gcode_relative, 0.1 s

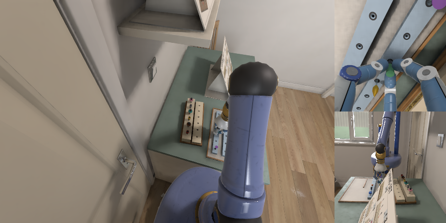R 478 0 51, 0 0 -100, 1 100 0, 9, tips 0 -12 147, 10 6 148, -12 7 147. Base. Camera 11 172 783, 57 17 -80, 28 -96 0

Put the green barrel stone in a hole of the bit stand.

G91 G1 X0.0 Y0.0 Z0.5 A0.0 B0.0 C0.0 S0.0
